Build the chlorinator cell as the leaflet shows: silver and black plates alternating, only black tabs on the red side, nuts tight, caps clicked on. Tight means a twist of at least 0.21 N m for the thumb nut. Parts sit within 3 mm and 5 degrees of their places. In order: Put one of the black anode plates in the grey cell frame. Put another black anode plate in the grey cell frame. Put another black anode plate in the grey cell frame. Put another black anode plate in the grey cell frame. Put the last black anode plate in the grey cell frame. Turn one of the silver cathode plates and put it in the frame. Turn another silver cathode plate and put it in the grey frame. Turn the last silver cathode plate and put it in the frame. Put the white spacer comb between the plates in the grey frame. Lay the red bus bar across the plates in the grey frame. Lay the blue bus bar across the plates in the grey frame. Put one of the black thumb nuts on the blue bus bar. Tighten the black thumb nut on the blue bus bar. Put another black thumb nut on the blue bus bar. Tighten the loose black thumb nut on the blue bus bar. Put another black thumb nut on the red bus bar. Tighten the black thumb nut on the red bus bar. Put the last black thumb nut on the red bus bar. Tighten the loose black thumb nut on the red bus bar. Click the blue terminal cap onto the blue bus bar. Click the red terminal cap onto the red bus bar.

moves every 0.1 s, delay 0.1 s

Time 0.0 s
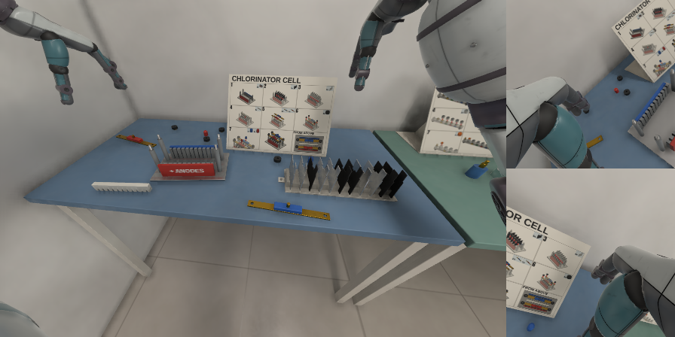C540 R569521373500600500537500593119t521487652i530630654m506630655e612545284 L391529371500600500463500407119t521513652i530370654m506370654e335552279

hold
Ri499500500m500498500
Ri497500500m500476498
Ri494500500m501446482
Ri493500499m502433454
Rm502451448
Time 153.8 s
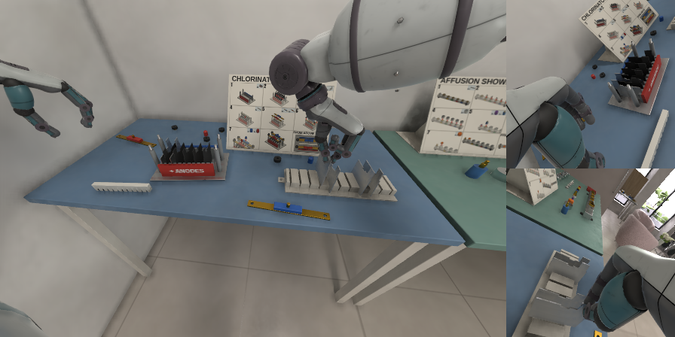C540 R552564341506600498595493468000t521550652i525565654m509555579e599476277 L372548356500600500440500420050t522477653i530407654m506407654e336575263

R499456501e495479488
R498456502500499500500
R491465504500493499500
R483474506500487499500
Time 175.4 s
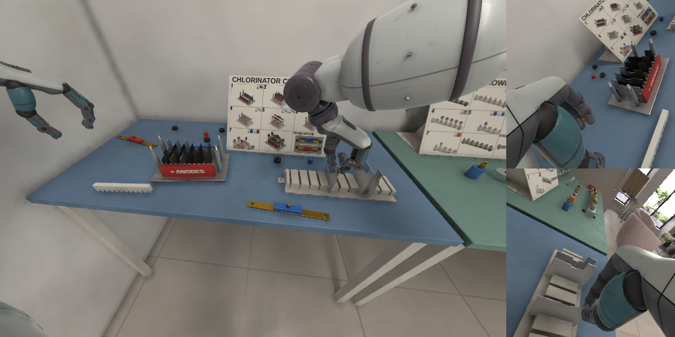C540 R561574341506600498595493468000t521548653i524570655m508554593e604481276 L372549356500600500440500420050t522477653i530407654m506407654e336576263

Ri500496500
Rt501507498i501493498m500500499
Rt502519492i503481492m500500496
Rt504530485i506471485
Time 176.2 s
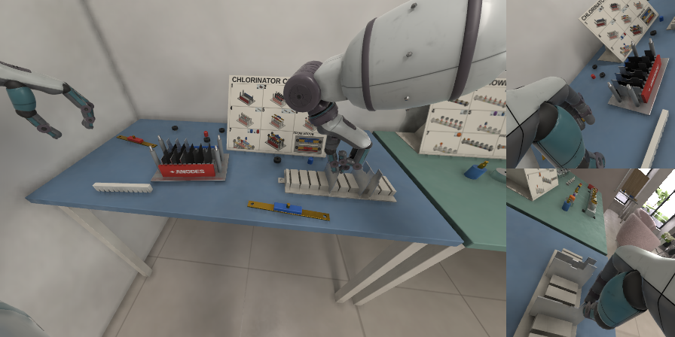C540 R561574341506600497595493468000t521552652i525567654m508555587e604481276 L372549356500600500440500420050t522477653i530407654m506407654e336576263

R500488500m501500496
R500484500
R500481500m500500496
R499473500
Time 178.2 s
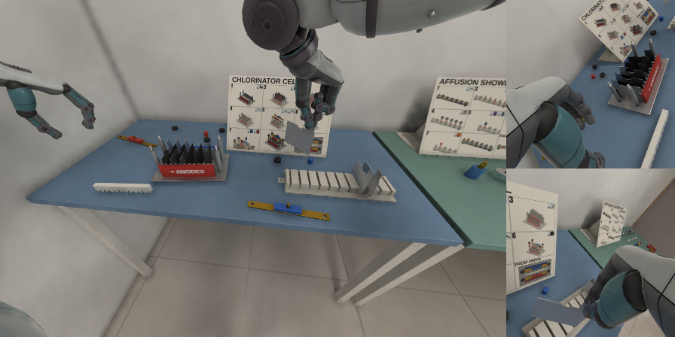C540 R535542349508600504592491539000t521552652i525567654m509556578e596465270 L372549356500600500440500420050t522477653i530407654m506407654e336576263

R476500508501480501500e507515507
R476500508501480500500e509518509
R477500509501481501500e508519509
R476499509501481501500e509521509
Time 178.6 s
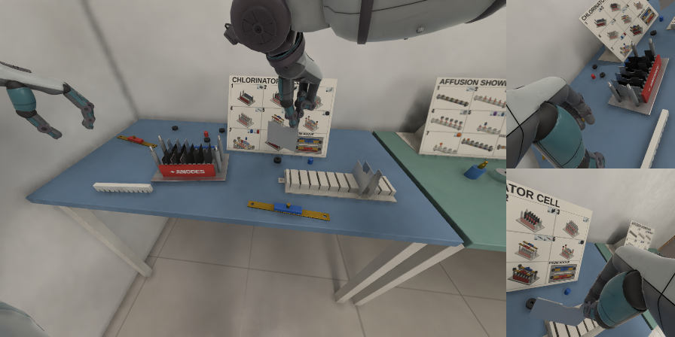C540 R525542353507600506577491563000t521552652i525567654m509556578e597469273 L372549356500600500440500420050t522477653i530407654m506407654e336576263

R476500508501480501500
R477500507501480501500
R477500507501481501500e507516506
R477499507501481501500e509526510
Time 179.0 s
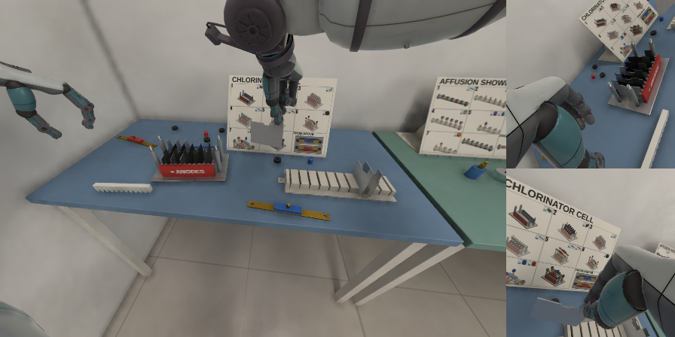C540 R515542356504600508557491582000t521552652i525567654m509556578e599475276 L372549356500600500440500420050t522477653i530407654m506407654e336576263

R477500508501481501500
R478500509501480501500
R477498509501480501500
R476498508501481502500
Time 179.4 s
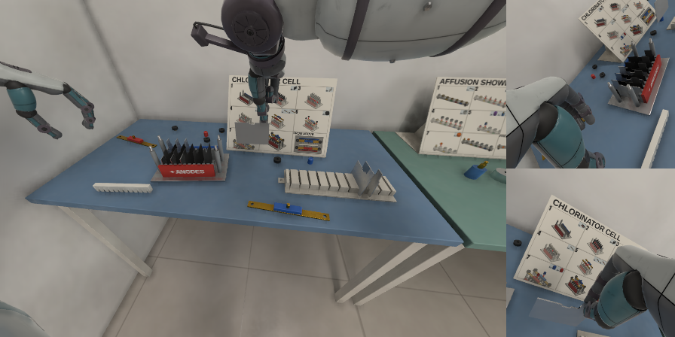C540 R505541360502600510532490594000t521552652i525567654m509556578e601483280 L372549356500600500440500420050t522477653i530407654m506407654e336576263

R476499507501481502500
R476500507501480501500
R477501507500480501500t507531486
R477500508500481502500e499511505
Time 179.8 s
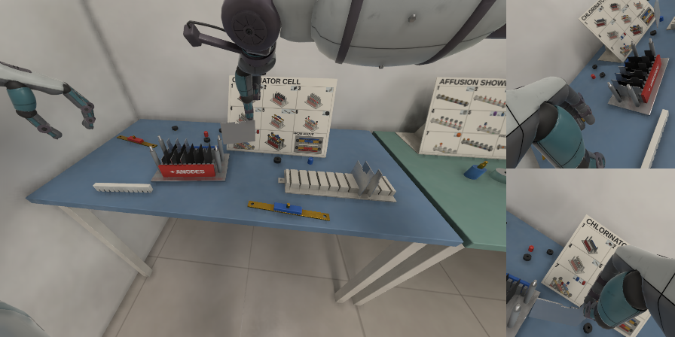C540 R495541363499599511505490599000t521552652i525567654m509556578e601488282 L372549356500600500440500420050t522477653i530407654m506407654e336576263

R477500508500481502500
R476499509501480502500
R476499509501480502500
R477499509500481502500e494513509
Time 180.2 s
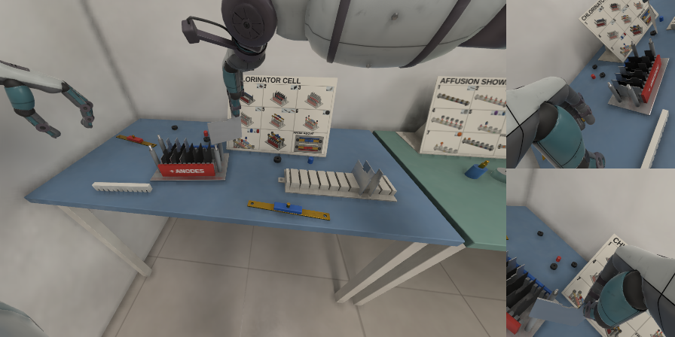C540 R485540366495599510477489597000t521552652i525567654m509556578e599492285 L372548356500600500440500420050t522477653i530407654m506407654e336575263

R477499508500481501500
R476499508500480501500
R476501509500480502500
R477500510500481502500e487517512
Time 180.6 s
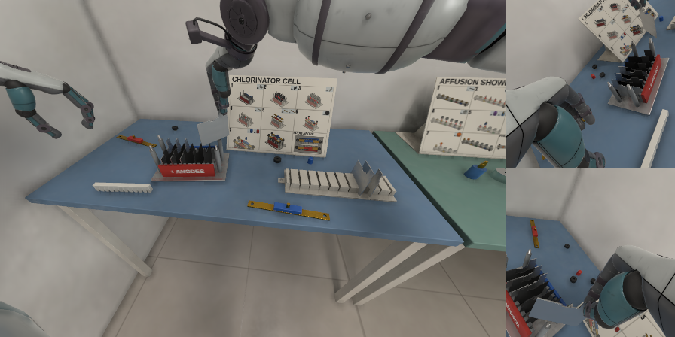C540 R475540369492599508452489587000t521552652i525567654m509556578e596498289 L372548356500600500440500420050t522477653i530407654m506407654e336575263

R477500509500481502500
R477498508500481501500e483512512
R476498508500481501500e480510512
R476497508500481501500
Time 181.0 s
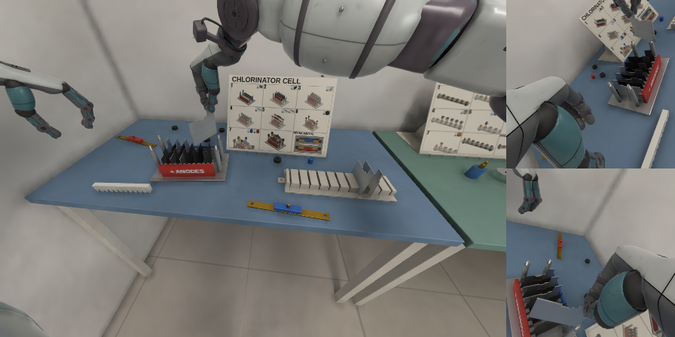C540 R466541373489599505430489571000t521552652i525567654m509556578e590506294 L372549356500600500440500420050t522477653i530407654m506407654e336577263

R477502508500480501500
R477500510500480501500
R477499511500481501500e468513513
R476499509499481501500e465504511
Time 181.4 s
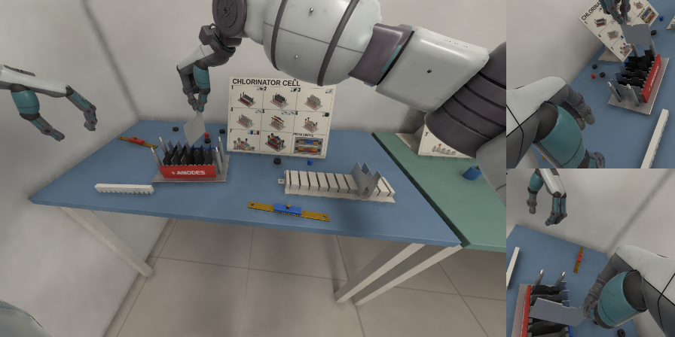C540 R456541377487599502413488548000t521552652i525567654m509556578e579514301 L372550356500600500440500420050t522477653i530407654m506407654e336577263

R476500507500481501500e463500510
R481505506500485501500e471498507 Le500500501
R489511503500491500500e484495503
R497518502500496500500e495498501 Le499503502
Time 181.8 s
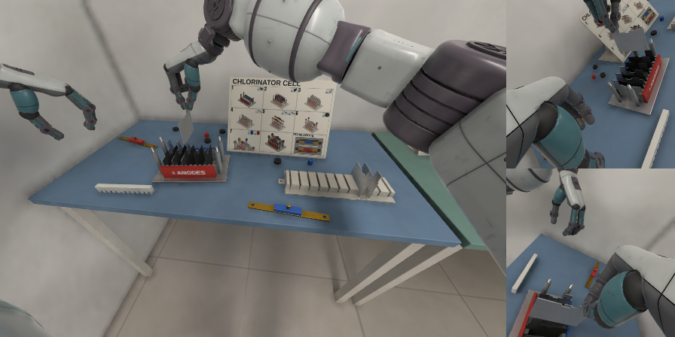C540 R447542379486599498404487526000t521552652i525567654m509556578e565513305 L372549356500600500440500420050t522477653i530407654m506407654e336575263

R499511501e501495499
R501507500e502494498
R501510498e502497499 Le501501499
R499505500
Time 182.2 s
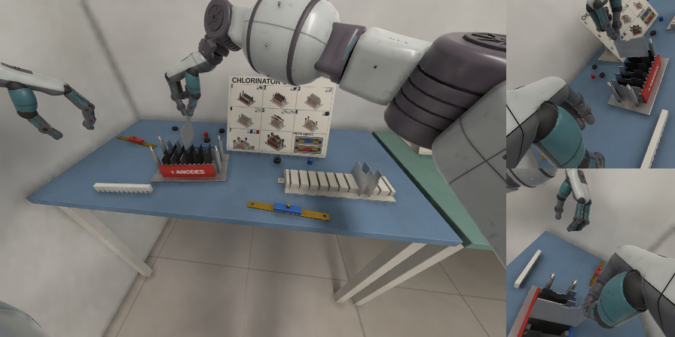C540 R447547380486599498404487524000t521552652i525567654m509556578e564513305 L372550356500600500440500420050t522477653i530407654m506407654e336577263

hold
hold
hold
hold
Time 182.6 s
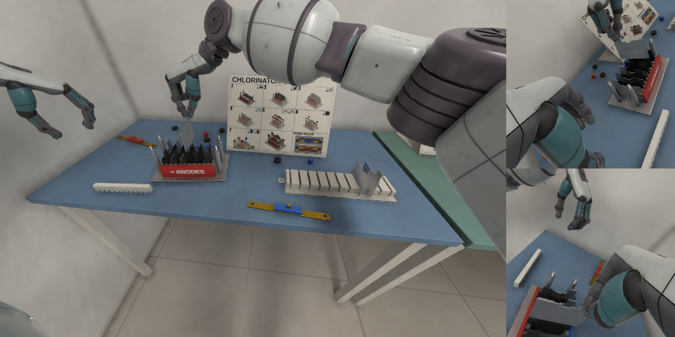C540 R447548380486599498404487524000t521552652i525567654m509556578e564511304 L372549356500600500440500420050t522477653i530407654m506407654e336576263

hold
R500500500
hold
Rt508530486
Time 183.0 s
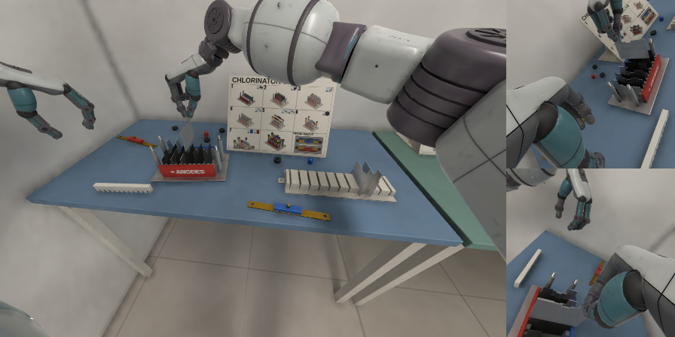C540 R447548379486599498404487524000t521552652i525567654m509556578e564511304 L372549356500600500440500420050t522477653i530407654m506407654e336576263

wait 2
R500501501
R500503502
R500505502500499499500
R500507503500499498500
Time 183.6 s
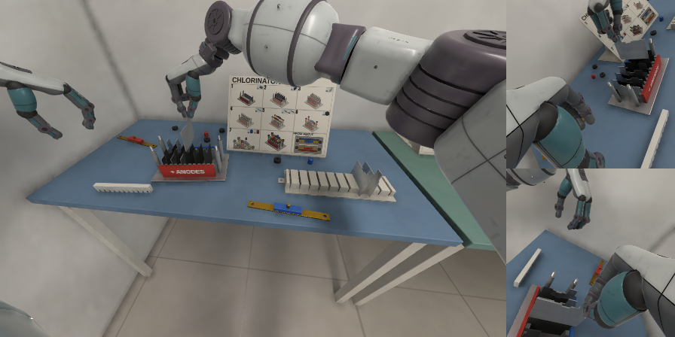C540 R447548380486599498404487524000t521552652i525567654m509556578e564511304 L372549356500600500440500420050t522477653i530407654m506407654e336576263

R500509503
R500510503
R500510502e500502500
R500510501
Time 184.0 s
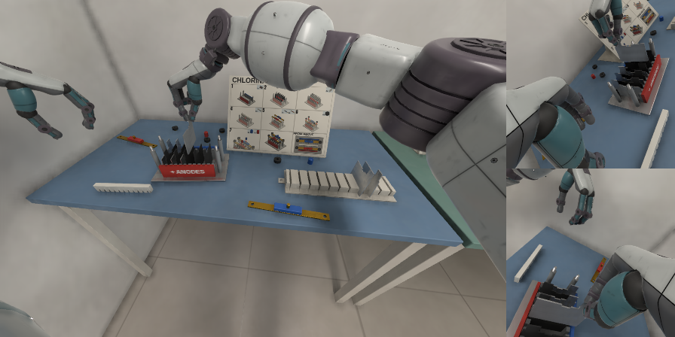C540 R447552381488599498403489523000t521552652i525567654m509556578e563513305 L372549356500600500440500420050t522477653i530407654m506407654e336576263

R500510500
R500511500
R500510500
R500510500
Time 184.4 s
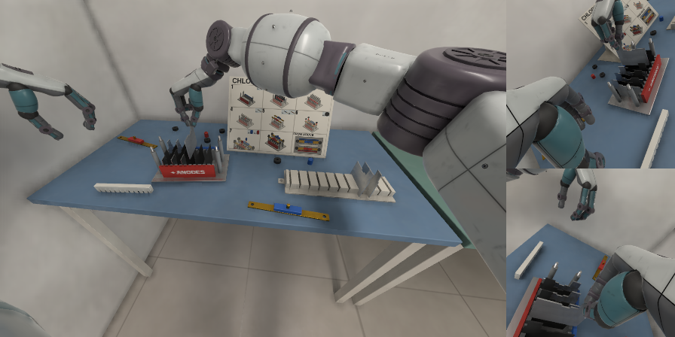C540 R447557381488599498403489524000t521552652i525567654m509556578e563515305 L372550356500600500440500420050t522477653i530407654m506407654e336576263

R500509500
R500507500
R499504499
hold
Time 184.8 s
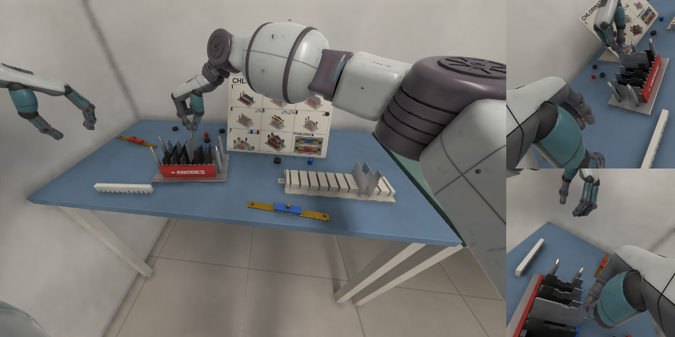C540 R447561381488599498403489524000t521552652i525567654m509556578e563518305 L372550356500600500440500420050t522477653i530407654m506407654e336576263

R500500500
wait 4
R500500499
R501501499
R501502499
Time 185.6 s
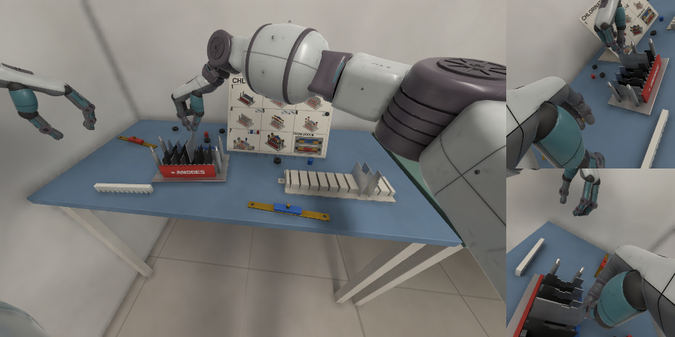C540 R446561381488599498403489523000t521552652i525567654m509556578e563518305 L372550356500600500440500420050t522477653i530407654m506407654e336576263

R501503499
R500504499
R500504500
R500504500
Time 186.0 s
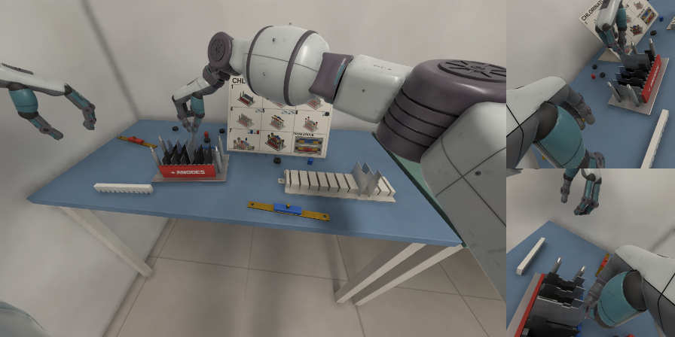C540 R447562381488599498403489523000t521552652i525567654m509556578e564519305 L372550356500600500440500420050t522477653i530407654m506407654e336576263

R500504500e500498500
R500504500
R500505500
R500505500
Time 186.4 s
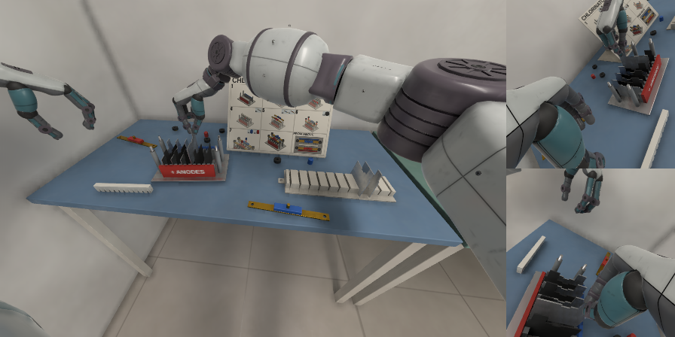C540 R447563381488599498403489524000t521552652i525567654m509556578e564518305 L372549356500600500440500420050t522477653i530407654m506407654e336576263

R501505500
R500504500
R500505500
R500505500
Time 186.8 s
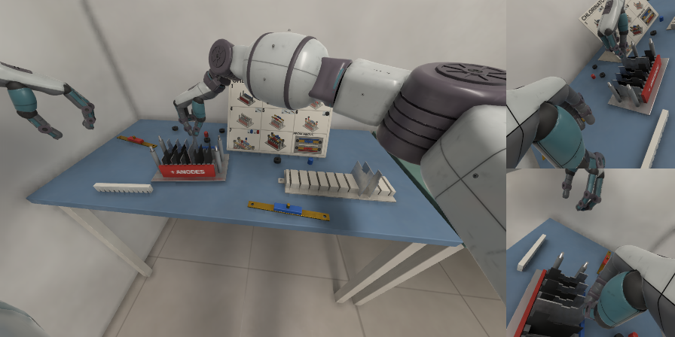C540 R447565381488599498403489524000t521552652i525567654m509556578e564519305 L372549356500600500440500420050t522477653i530407654m506407654e336576263

R500505500
R500505500
R500505500
R500505500t509530486i506469484
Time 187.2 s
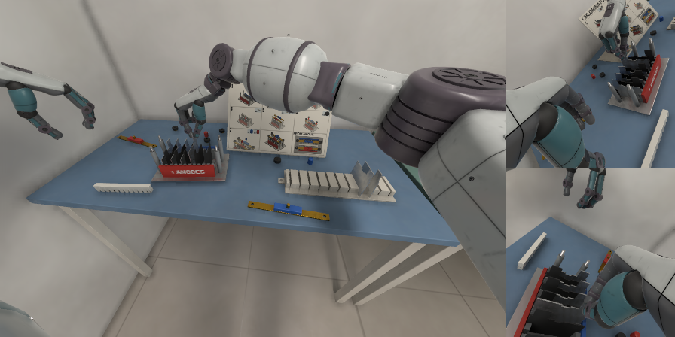C540 R447568381488599498403489523000t521552652i525567654m509556578e564521306 L372549356500600500440500420050t522477653i530407654m506407654e336576263

R500505500
R500505500
R500505500
R500505500
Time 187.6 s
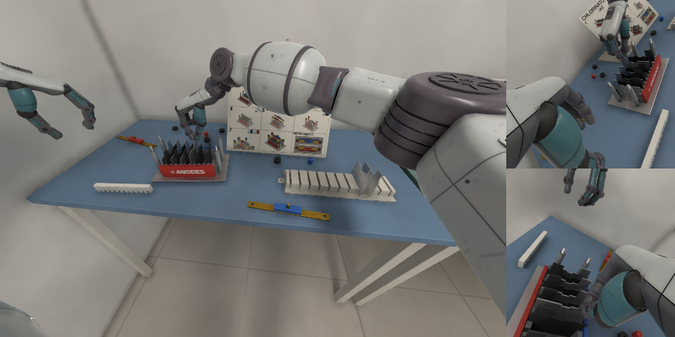C540 R447570381488599498403489524000t521552653i525567654m509556578e564522306 L372549356500600500440500420050t522477653i530407654m506407654e336576263

R500505500
R500505500
R500505500
R500505500
